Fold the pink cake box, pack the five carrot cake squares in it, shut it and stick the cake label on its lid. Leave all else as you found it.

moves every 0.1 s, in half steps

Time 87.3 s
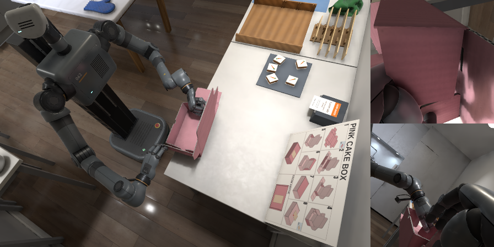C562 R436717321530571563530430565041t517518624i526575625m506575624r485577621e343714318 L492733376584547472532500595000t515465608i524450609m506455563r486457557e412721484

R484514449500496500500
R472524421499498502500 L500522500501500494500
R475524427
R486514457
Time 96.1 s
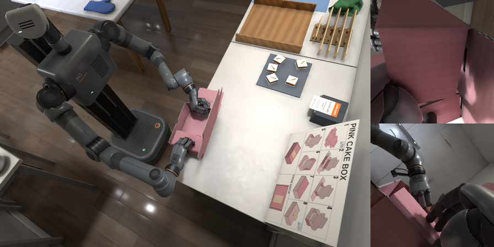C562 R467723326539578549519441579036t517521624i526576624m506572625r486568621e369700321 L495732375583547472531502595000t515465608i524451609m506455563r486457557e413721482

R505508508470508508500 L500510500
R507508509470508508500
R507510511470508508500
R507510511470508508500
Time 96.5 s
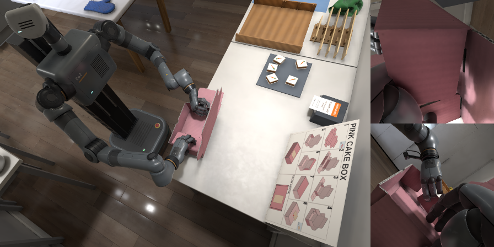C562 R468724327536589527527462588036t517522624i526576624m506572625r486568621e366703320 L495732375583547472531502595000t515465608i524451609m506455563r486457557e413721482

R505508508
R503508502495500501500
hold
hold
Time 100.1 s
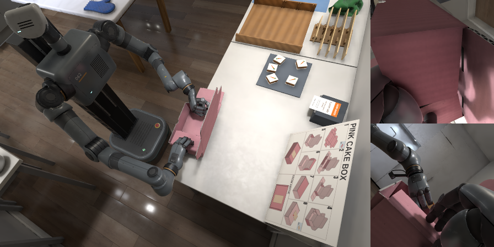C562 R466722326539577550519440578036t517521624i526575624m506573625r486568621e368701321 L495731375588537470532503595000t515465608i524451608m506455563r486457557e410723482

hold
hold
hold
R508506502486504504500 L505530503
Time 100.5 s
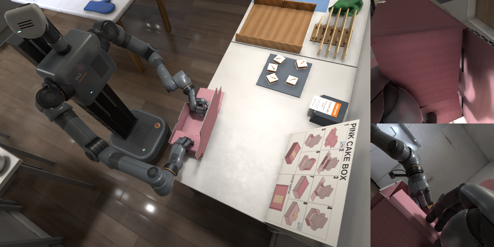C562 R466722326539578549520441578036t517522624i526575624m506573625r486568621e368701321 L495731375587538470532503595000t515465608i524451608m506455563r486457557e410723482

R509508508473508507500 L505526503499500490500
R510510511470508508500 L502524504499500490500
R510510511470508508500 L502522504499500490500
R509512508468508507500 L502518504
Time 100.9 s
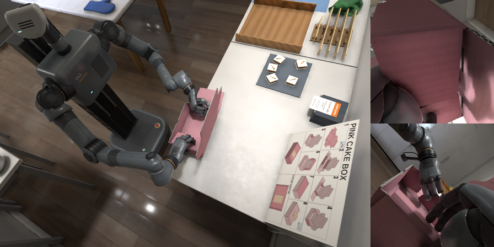C562 R467724327536589527528462588035t517522624i526575624m506572625r486568621e365704320 L495731375587540470532502595000t515465608i524451609m506455563r486457557e411722482

R508512510468508507500 L503516502499500490500
R508512510467508508500 L503514502498500492500
R508510510470508508500 L503514502500500493500
R508508507484504504500
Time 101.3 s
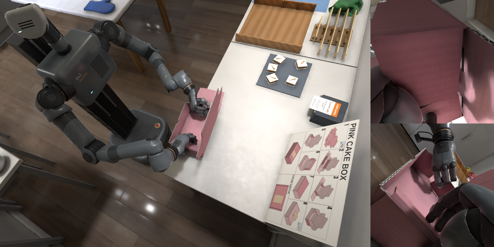C562 R468726328532595504535484592037t517521624i526575624m506572625r486568621e363704319 L495731375587540470531503595000t515465608i524451608m506455563r486457557e411722482

R505506503495502501500
hold
hold
L503502499500500500500
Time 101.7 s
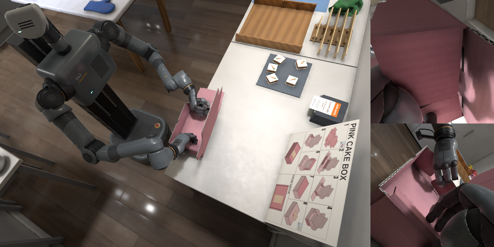C562 R468727328532595503535485592037t517520624i526575624m506572625r486568621e363704319 L495731375587540470531503595000t515465608i524451609m506455563r486457557e411722482

hold
hold
hold
hold
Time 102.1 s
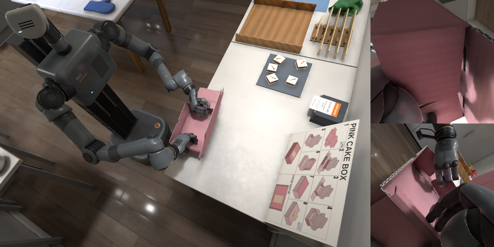C562 R469727329532595503535485592037t517520624i526576624m506572625r486568621e363704319 L496731375586541470531503595000t515465608i524451608m506455563r486457557e411722482

hold
hold
L500500500500500500500
hold
hold
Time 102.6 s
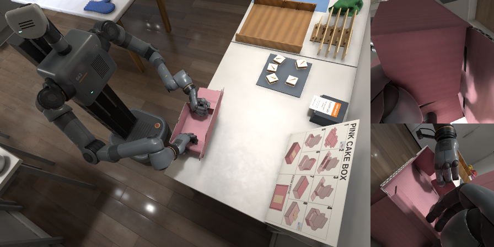C562 R469727329532595503535485592037t517520624i526576624m506572625r486568621e363704319 L496732375586542471531504595000t515465608i524451608m506455563r486457557e411722482

hold
L500502500t504485491i499513490
L502508501502502489500t501496498i500503498
L501512503501502487500t500501500i500499500
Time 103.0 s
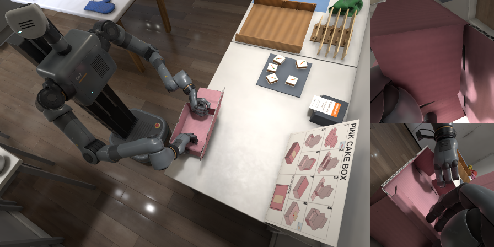C562 R469727329532595503535485592037t517520624i526576624m506572625r486568621e363704319 L496731375587539470531503595000t515466608i524451608m506455563r486457557e411722482

Lt500502500
L499516502501500494500t500502500i500498501
Lt500502499i500498500
Lt501506500i501491500m500500502r500501502
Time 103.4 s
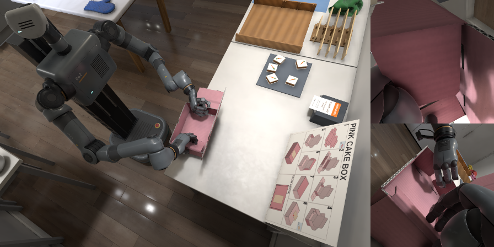C562 R468727329532595503535485592037t517520624i526576624m506572625r486568621e363704319 L496731375588538470531502595001t515469608i524448609m506455563r486457557e411722482

Lt502507499i501490500m500501508r500501505
Lm500501507r500501505
Lt502502499m500500512r500501505
Lt502500499r500501505
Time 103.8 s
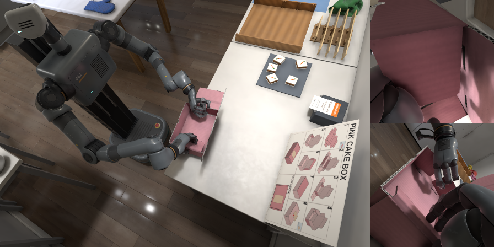C562 R468727329532595503535485592037t517520624i526576624m506572625r486568621e363704319 L495731375588538470532502595011t517475607i525439609m506457570r487459563e411723482

L504518500499500497500t502499499m500498510r500501504
R503502499499500502500 L507516500t501498499m500499504r500501503
R505506499496502502500 L510518499m500501499
R507508500492502502500 L513520498t500498500
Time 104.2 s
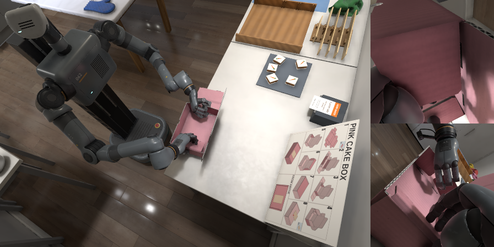C562 R469727328531595501536487592037t517521624i526576624m506572625r486568621e363704319 L497732374587539471531501595009t519473606i525439609m506456576r487460567e412722482

R507508500490502501500 L516522496t499498500m500501498
R507508500492502502500 L516522496
R507508500495502501500 Lt499499501
L506516501t499500502
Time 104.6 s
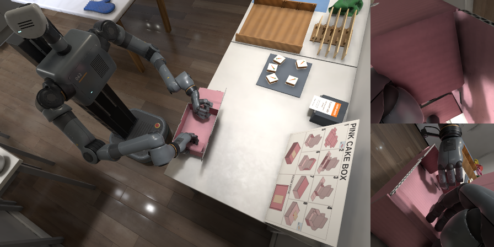C562 R469728328531595496537492593037t517520624i526576624m506573625r486568621e364703319 L499733373587539471531501595008t518472607i525439609m506456575r487460567e413721480

hold
hold
Li500504500
Li500505500
Li499505500
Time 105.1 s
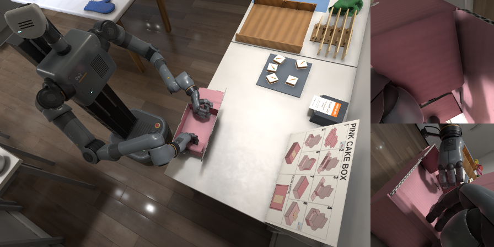C562 R469728328531595496537492593037t517520624i526576624m506573625r486568621e364703320 L499733373587539471531501595006t517472608i525443609m506456575r487460567e413721480

Li499505500
Li499505500
Lt500498499i500501499
Lt501492497i500505496m500500498r500500499
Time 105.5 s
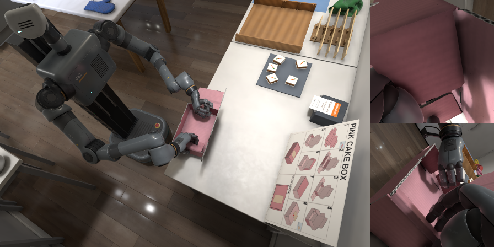C562 R469728328531595496537492593037t517520624i526576624m506573625r486568621e364703320 L499733373587539471531501595003t517471608i524447608m506456575r487460567e413721480

Lt502484493i499511492m500500497r500500497
L504518500t503478489i499516488
Lt503479489m500500497r500500497
Lt504477488i499514491m500500497r500500497
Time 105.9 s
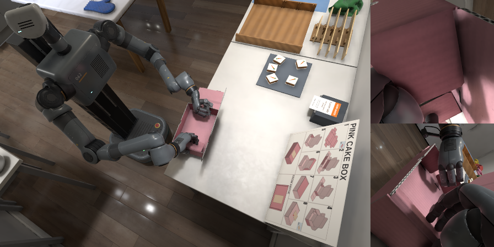C562 R469728328531595496537492593037t517520624i526576624m506573625r486568621e364703320 L499733374587539471531501595000t517468607i524453605m506455572r487460563e413721480

Lm500500497r500500497
Li499514490m500500497r500500497
Lm500500497r500500497
L504520500
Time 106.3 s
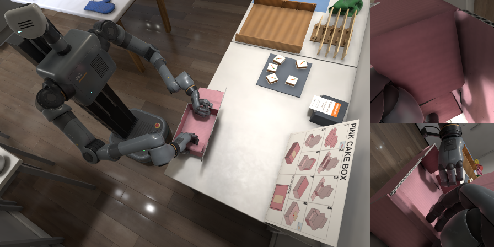C562 R469728328531595496537492593037t517520624i526576624m506573625r486568621e364703320 L499733373587539470531502595000t517468608i524453606m506454569r487460559e413722480

L502522501502500501500m500500497r500499498
L498526503503500506500
L494530503504502509500
L494530503504502509500i499514488m500500498r500499499
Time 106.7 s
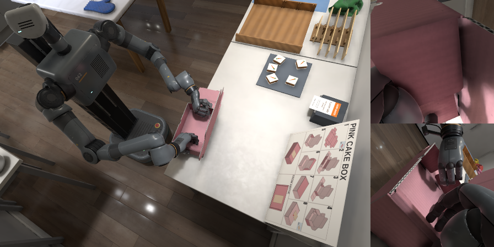C562 R469728328531595496537492593037t517520624i526576624m506572625r486568621e364703320 L498734374585545471531502595000t516467608i524453606m506453567r487459558e414721481

hold
hold
R503506499497500501500 L496524500500500500500
R503510499494500503500 L495524501502500501500
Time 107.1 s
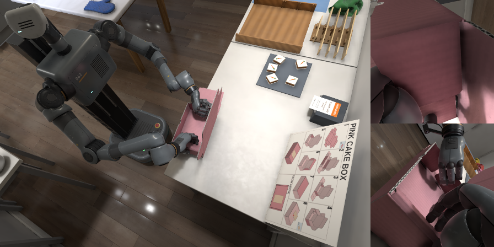C562 R469728328530595494537494593037t517520624i526576624m506572625r486568621e364703320 L497734374584547472531502595000t515467607i524453606m506453566r487458557e415720481

hold
L495522501
hold
L496522500499502497500
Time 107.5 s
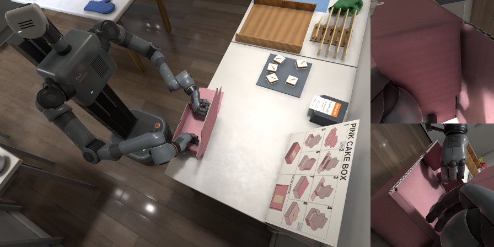C562 R469729328530595493537495593037t517521624i526576624m506572625r486568621e364703319 L497735374583548472531502595000t515467607i524453607m506453566r487458557e415720481

hold
hold
hold
R503508499496502502500
R504512498491502504500
